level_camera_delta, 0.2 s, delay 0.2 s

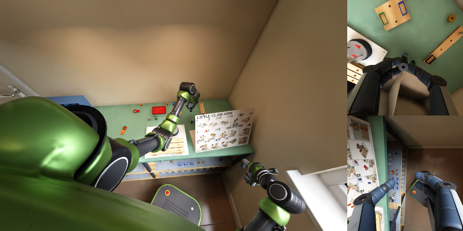R 384 673 137, 13 97 22, 21 19 -96, 41, tips 0 -30 145, 12 28 147, -12 29 147. L 143 685 605, 1 100 0, 82 0 57, 12, tips 0 13 145, 12 -16 146, -12 -15 146. Base. Camera 1655, 0 79 61, 100 0 0

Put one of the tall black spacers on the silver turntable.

R500500500500500500501t500501500i500500500m500501500 L446480445500500501488t500496499i500504499m500504499 B500500500
